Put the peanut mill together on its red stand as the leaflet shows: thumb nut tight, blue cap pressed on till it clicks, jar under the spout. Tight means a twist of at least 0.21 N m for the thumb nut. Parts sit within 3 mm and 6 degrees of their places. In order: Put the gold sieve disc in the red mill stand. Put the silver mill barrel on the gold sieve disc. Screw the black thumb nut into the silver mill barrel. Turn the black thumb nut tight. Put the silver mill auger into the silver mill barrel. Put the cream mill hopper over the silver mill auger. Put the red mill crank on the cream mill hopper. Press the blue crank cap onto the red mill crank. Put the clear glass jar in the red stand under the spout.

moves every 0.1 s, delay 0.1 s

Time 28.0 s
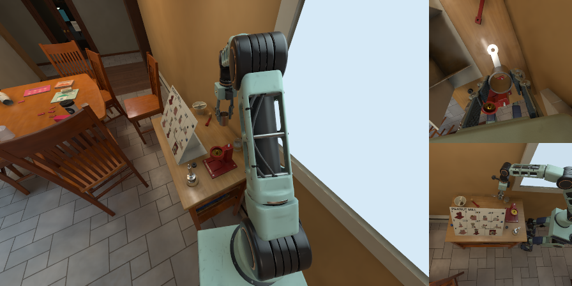C548 R510619411500600500596500528053e516524327 E492548

R497487482499517500500
R496490481499518500500
R496494481499517500500
R496497481500517500500e493490484
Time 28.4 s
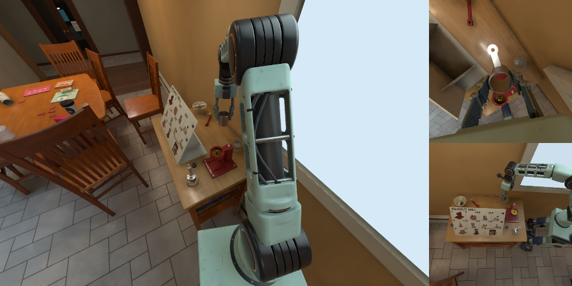C548 R509614403500600500600500502053e514518319 E492548

R496499481500518500500
R495499480499518500500
R496499480499517499500
R496499480500517500500
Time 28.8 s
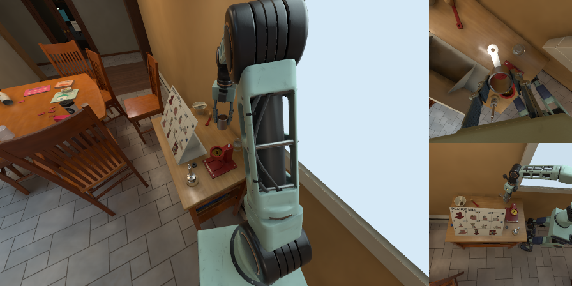C548 R507613394499600500597500475053e512514312 E492548

R496499480500517500500
R496499480500517500500
R495500480499517500500
R496499481499517500500
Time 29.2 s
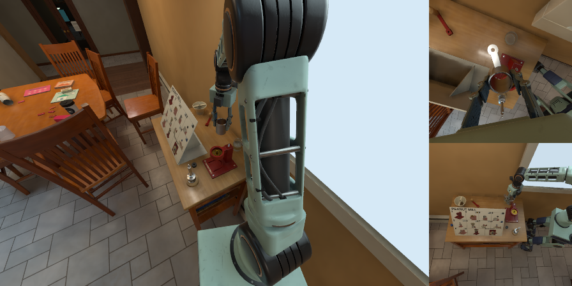C548 R505613386500600500587500451053e511510305 E492548

R496499481499518500500
R496499480500518500500
R495500480500517500500
R494502480499517500500
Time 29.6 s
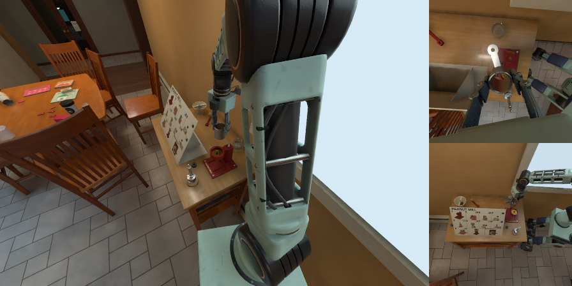C548 R503613377499600500571500429053e512507298 E492548

R494508482499516500500
R494513484500514500500
R496517488500510500500
R498518493500506500500
